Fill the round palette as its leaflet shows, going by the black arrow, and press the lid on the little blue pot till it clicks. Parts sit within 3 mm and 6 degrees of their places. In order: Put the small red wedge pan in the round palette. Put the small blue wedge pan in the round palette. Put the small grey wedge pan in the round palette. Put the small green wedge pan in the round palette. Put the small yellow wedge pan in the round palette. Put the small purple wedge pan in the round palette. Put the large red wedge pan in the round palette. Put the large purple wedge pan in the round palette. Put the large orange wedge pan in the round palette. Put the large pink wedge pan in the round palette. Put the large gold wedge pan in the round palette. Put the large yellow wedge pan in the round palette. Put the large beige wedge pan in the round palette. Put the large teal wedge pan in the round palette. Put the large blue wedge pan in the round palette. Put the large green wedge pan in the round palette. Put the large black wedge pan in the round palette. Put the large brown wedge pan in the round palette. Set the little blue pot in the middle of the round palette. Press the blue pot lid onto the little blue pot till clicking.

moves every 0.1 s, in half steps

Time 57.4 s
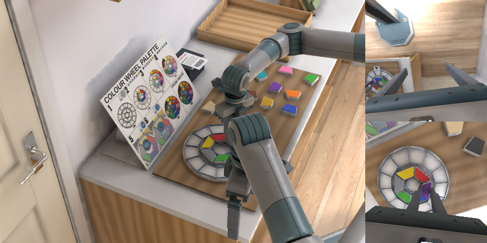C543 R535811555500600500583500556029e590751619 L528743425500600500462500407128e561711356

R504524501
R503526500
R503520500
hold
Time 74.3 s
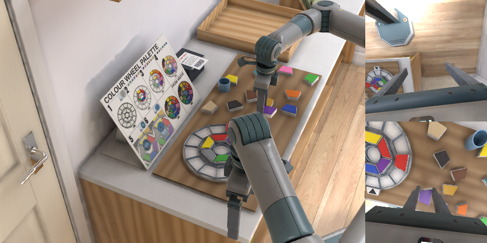C543 R562806585500600500542500591041e621747645 L528743425500600500462500407128e561711356

R454496378500626500500e391524424
R453498379499624502500
R453502388499616502500
R459506400499604502500
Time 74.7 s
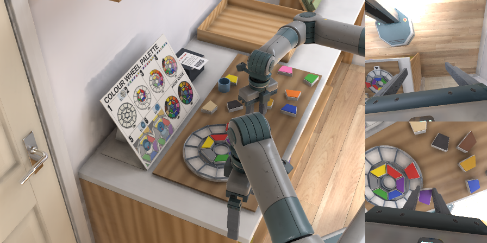C543 R554806566500600500589500545041e605751633 L528743425500600500462500407128e561711356

R469514422499582502500
R483520446499556502500
R492522469500532500500
R499518486500516500500
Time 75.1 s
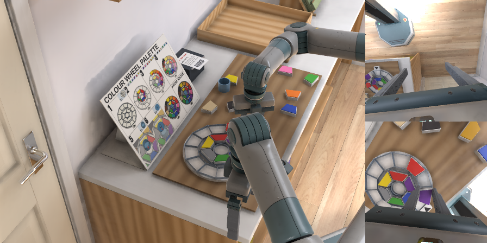C543 R550809556500600500600500510041e598755625 L528743425500600500462500407128e561711356

R501512496
R501506498
hold
hold
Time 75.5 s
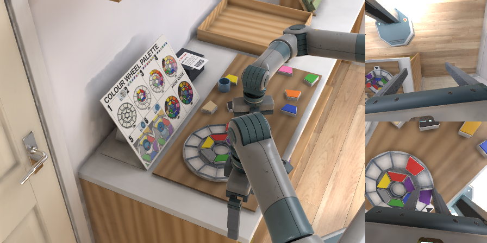C543 R550811555500600500600500507041e597756624 L528743425500600500462500407128e561711356

hold
hold
hold
R503498503
R505498504
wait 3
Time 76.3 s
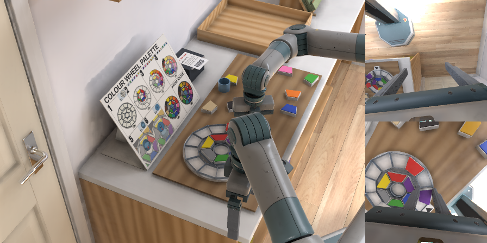C543 R550811555500600500600500507041e598756624 L528743425500600500462500407128e561711356

hold
R502506501
R502514501
R502522501
R503524500
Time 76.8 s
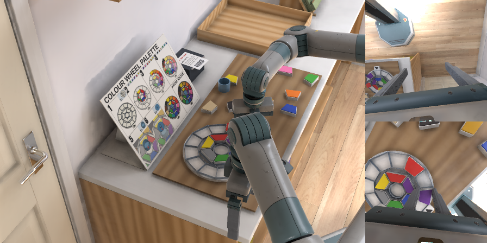C543 R550813555500600500600500507041e598757624 L528743425500600500462500407128e561711356

R503518500
hold
hold
hold
R503500503500500500514
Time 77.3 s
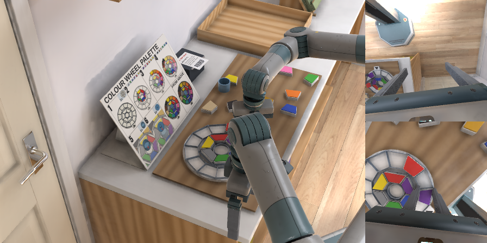C543 R550815555500600500600500507041e598759624 L528743425500600500462500407128e561711356

R504500501500500500505
hold
hold
R503496500
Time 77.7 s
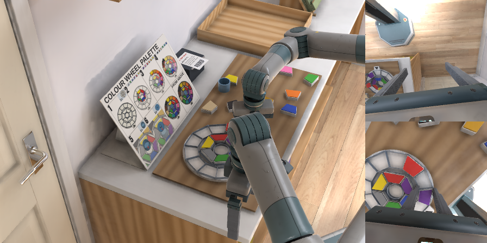C543 R550815555500600500600500507046e599759624 L528743425500600500462500407128e561711356

R504484501
R503470503
R506460508500496500500
R513458519500490500500
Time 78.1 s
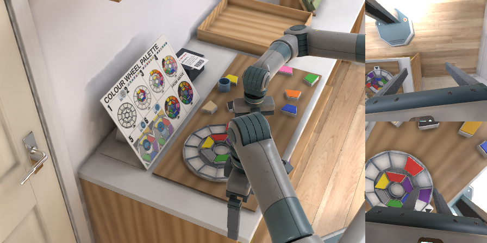C543 R550812555500600500600500507046e598757625 L528743425500600500462500407128e561711356

R530466546500476500500
R550478574500462500511
R574488604500444500500
R592494624500432500500
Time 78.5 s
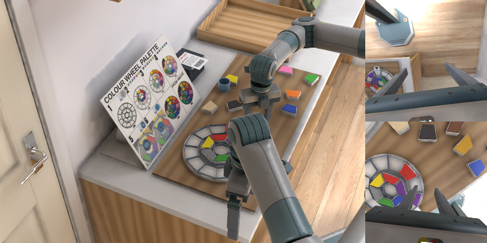C543 R556808565500600500597500524057e606754633 L528743425500600500462500407128e561711356

R601496637500422500500
R605496643500420500500e657464596
R609496644500418500500e669458587
R612496644500418500500e677456575
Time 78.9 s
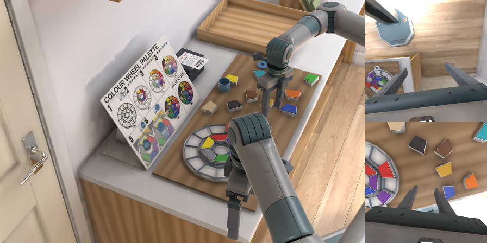C543 R574807589499600500575501566057e630749649 L528743425500600500462500407128e562711356

R615496643501418498500e682452564
R612498644501418498500
R603504636501424498500
R591510621500432500500
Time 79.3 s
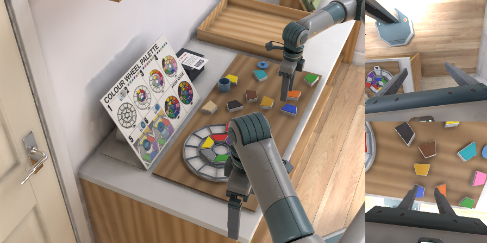C543 R591808611500600500540500592057e659741658 L528743425500600500462500407128e561711356

R569520592500448500500
R548526561500464500500
R527526533
R514520514501490498500
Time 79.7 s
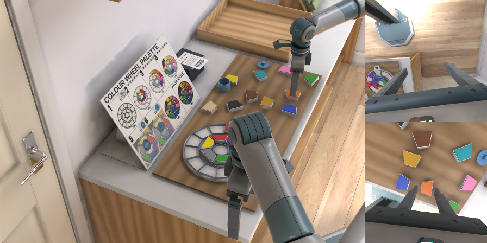C543 R598812621500600500522500598057e674738659 L528743425500600500462500407128e561711356

hold
hold
hold
hold
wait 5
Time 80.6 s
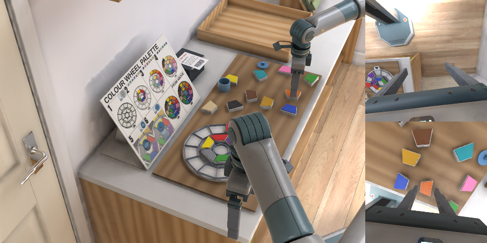C543 R598813621500600500521500598057e674739659 L528743425500600500462500407128e561711356

R501512498
R501522498500502500500
R501530498
R500526500
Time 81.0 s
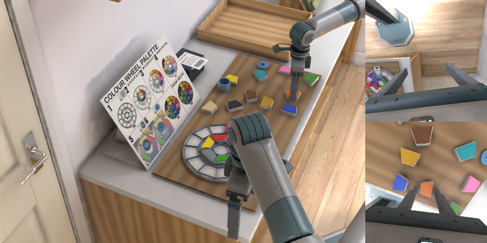C543 R598815621500600500521500598057e674740658 L528743425500600500462500407128e561711356

R502520501
R503512500499500502475
hold
hold
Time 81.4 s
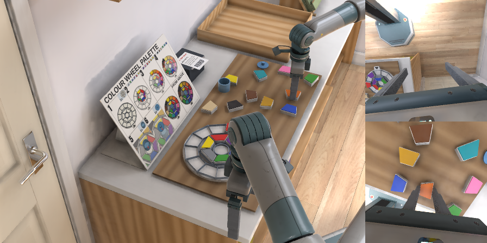C543 R598818621500600500521500598041e674741658 L528743425500600500462500407128e561711356

hold
R501498498
R501486498
R500470497
R491452492
R474444481502498501500
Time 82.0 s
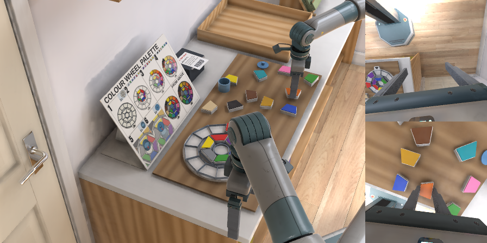C543 R598816621500600499521501598041e674740658 L528743426500600500462500407128e561711356

R443446462501494498500e419500500
R410456443501490498500e377510494
R380470425501486498500
R360482411500484500500
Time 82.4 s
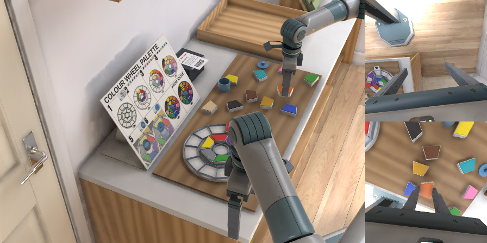C543 R589808615500600500518500598041e659741658 L528743425500600500462500407128e561711356

R347490403502484501500
R341494397500482503500
R339494393500482503500
R339492393500482503500e322508413
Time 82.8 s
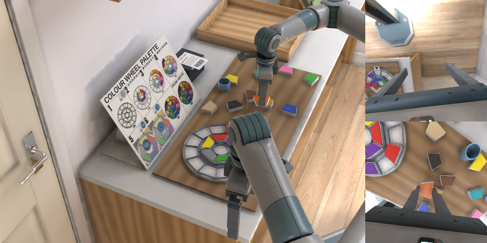C543 R562807599501600500508500600041e629745649 L528743425500600500462500407128e561711356

R336492394500482503500e328498403
R339494396500484503500e339494393
R350496405500484503500e359496392
R368496418500486503500
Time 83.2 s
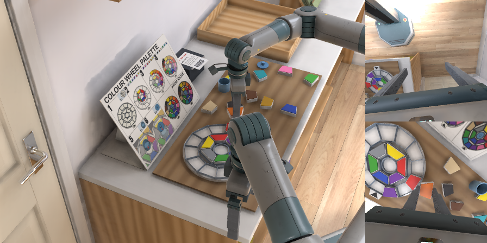C543 R536806582501600500499500600041e603745634 L528743425500600500462500407128e561711356

R401500438
R435506459500494503500
R467516477500496503500
R486524491
